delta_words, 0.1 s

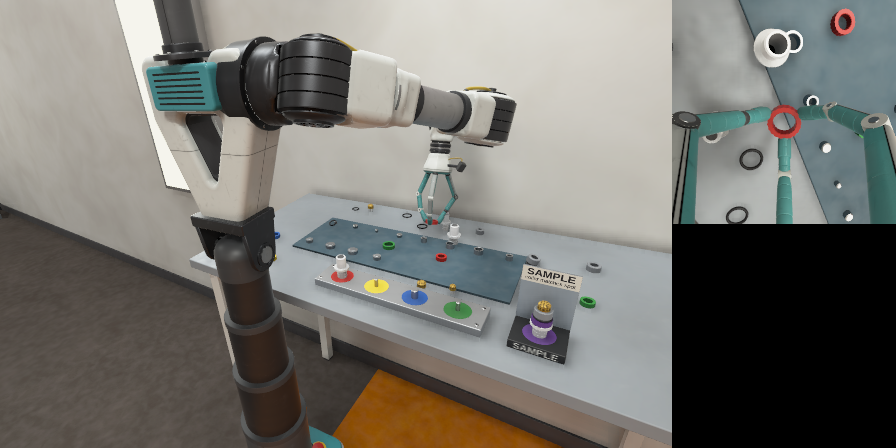R 255 502 1054, -14 96 -23, -98 -16 -9, 31, tips 0 -22 198, 20 11 198, -17 11 198. Base. Camera 561, -3 42 91, 100 8 0

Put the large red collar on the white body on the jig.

R left 29 up 38 near 23 tipaway 1 tipright 1 close 15t500515496i478487492m521489492
